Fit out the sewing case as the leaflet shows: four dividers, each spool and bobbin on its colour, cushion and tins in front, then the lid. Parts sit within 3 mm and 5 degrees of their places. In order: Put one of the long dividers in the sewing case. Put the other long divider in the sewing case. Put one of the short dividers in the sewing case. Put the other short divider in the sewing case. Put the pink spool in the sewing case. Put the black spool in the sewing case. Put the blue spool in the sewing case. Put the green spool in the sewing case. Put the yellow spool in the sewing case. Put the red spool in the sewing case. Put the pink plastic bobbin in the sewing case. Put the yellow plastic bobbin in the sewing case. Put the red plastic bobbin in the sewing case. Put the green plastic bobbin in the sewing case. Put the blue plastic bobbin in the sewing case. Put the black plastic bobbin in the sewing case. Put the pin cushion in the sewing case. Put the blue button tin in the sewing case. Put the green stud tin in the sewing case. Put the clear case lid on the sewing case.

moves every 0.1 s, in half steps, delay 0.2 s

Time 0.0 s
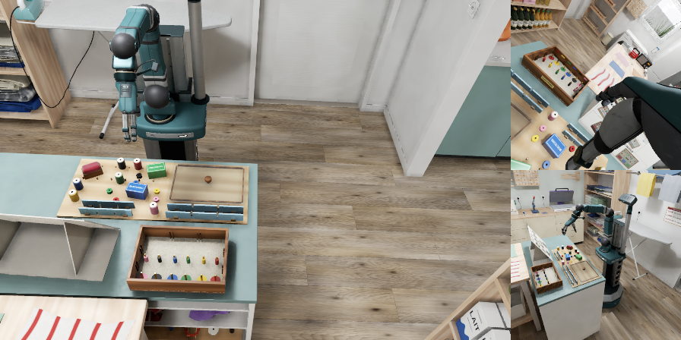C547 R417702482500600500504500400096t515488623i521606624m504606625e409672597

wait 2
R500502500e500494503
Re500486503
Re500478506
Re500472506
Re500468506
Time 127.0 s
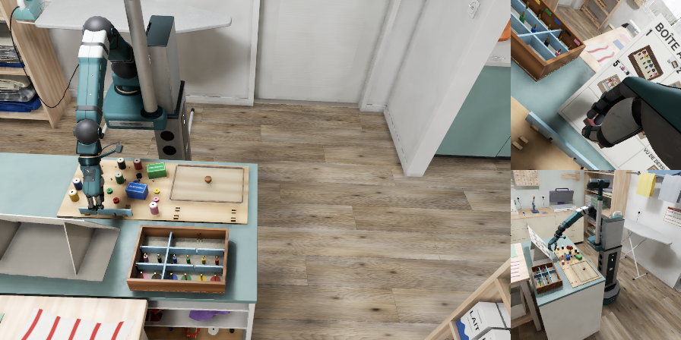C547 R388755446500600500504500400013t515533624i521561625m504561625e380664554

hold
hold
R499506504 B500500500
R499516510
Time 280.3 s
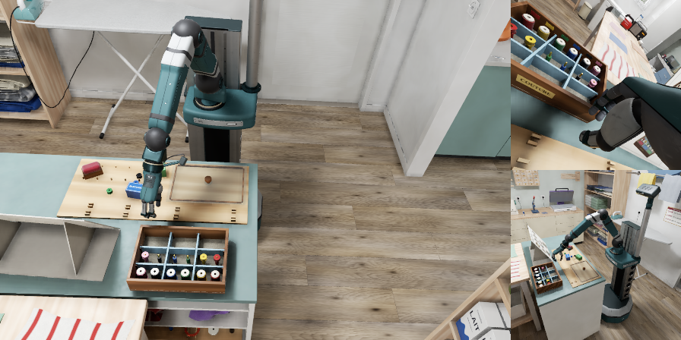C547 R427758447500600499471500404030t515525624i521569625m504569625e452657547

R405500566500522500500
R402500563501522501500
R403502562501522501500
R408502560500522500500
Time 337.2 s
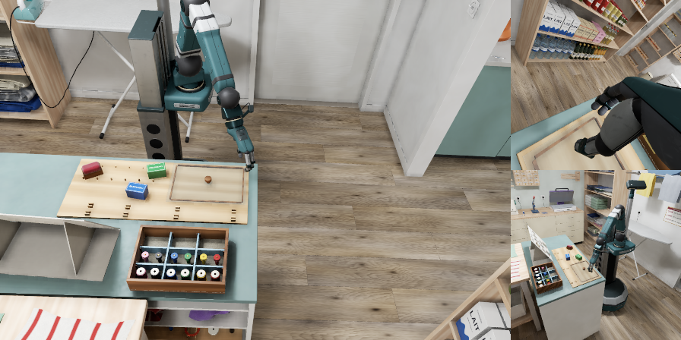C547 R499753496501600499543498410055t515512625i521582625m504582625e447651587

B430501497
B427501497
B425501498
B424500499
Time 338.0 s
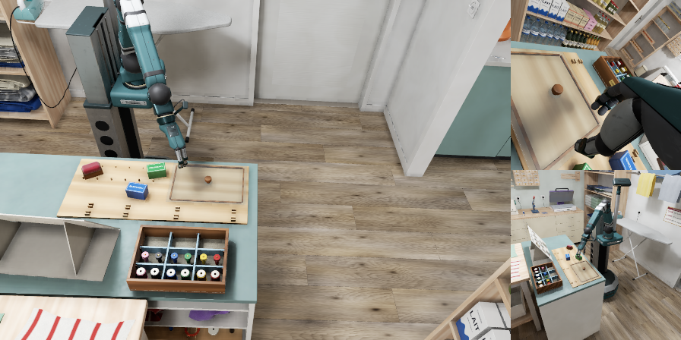C547 R438753498501600499542498409055t515512625i521582625m504582625e387651589

B428500500
B430500501
B433500499
B437500498
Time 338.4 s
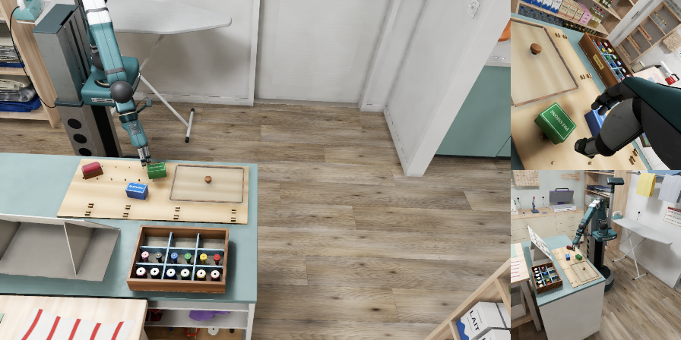C547 R407753499501600499542498409055t515512625i521582625m504582625e356651591

B442500499
B447500499
B452500499
B457500499
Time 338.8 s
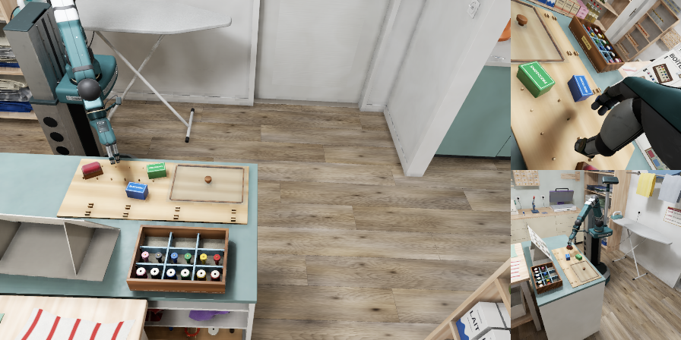C547 R380753500501600499542498409055t515512625i521582625m504582625e331651592

B464500499
B470500500
B477500500
B483500500
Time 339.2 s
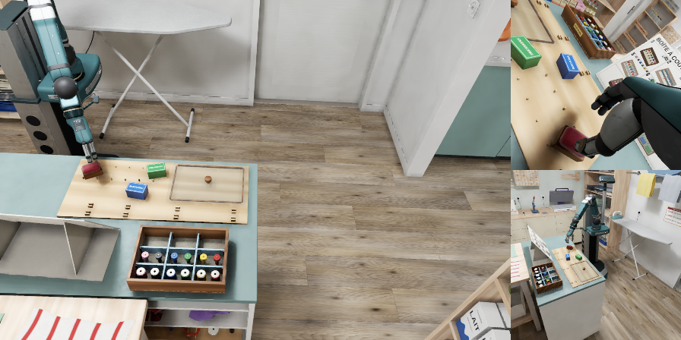C547 R363753500501600499541498409055t515512625i521582625m504582625e316651593

B490500500
hold
hold
hold
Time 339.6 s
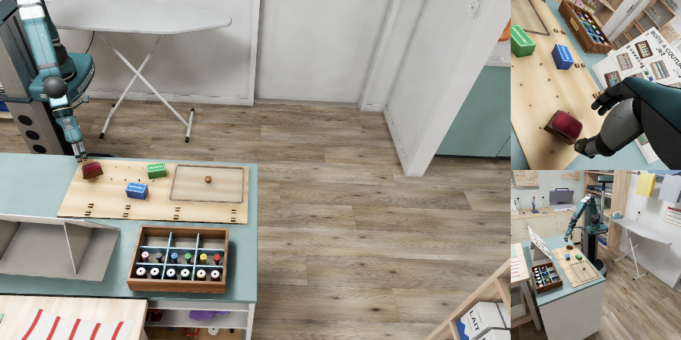C547 R357753501501600499541498409055t515512625i521582625m504582625e311651593

hold
hold
R507506499
R514514497500498500500
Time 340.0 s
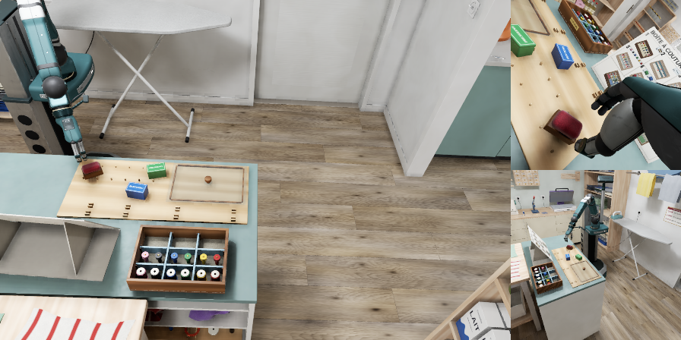C547 R357753501501600499541498409055t515512625i521582625m504582625e311651593

R520530494500496500500
R523540494500496500500
R520546497
R511544500
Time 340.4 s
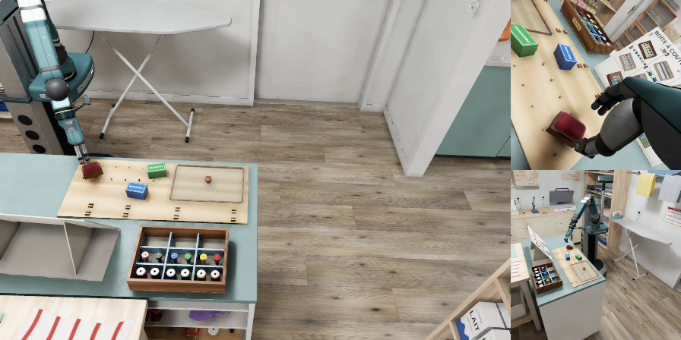C547 R360757500501600499543499410055t515512625i521582625m504582625e314654589

R504542499
R503538497
R500530497
R497522500
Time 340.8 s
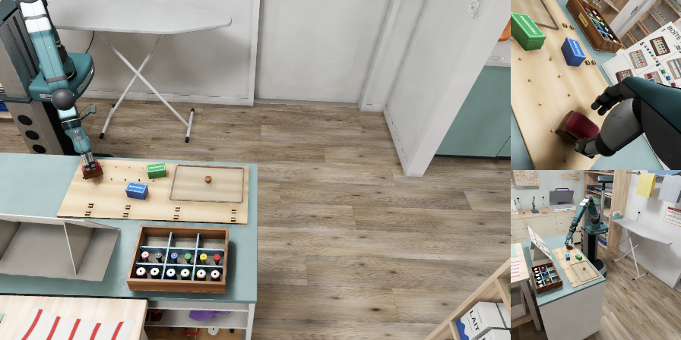C547 R362766500501600499544499410055t515512625i521582625m504582625e316657584

R497510500
hold
hold
hold
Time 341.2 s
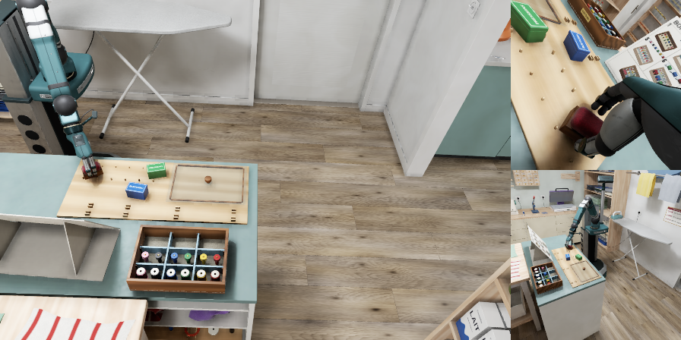C547 R362770499501600499544498410055t515512625i521582625m504582625e317658582

Rt500505500i500495500m500495500
hold
Rt500505500i500495500m500495500
Rt500504500i500495500m500495500
Rt500504500i500495500m500495500
